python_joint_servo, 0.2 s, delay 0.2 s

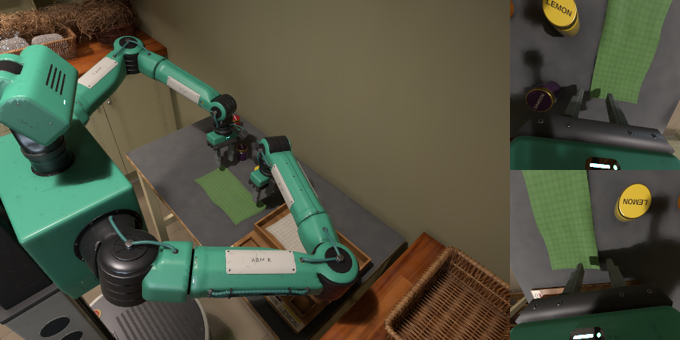R joints 78 38 -80 107 -92 92 -21, 531 -125 49, -9 10 -99, 100 -1 -9, 44. L joints 100 31 -108 104 -78 72 -22, 538 87 50, -9 -10 -99, -100 2 9, 44. Torso joints 575. Base. Camera 40 -624 863, 48 52 -71, 76 -65 3
right.servo_j([1.354, 0.664, -1.395, 1.876, -1.601, 1.598, -0.362])
right.gripper.move(0.044)
left.servo_j([1.738, 0.545, -1.878, 1.821, -1.362, 1.260, -0.380])
left.gripper.move(0.044)
torso.move(0.575)
base.move(0.000, 0.000, 0.000)

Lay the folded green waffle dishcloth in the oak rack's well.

right.servo_j([1.307, 0.657, -1.421, 1.851, -1.652, 1.556, -0.383])
left.servo_j([1.685, 0.530, -1.900, 1.800, -1.412, 1.220, -0.380])
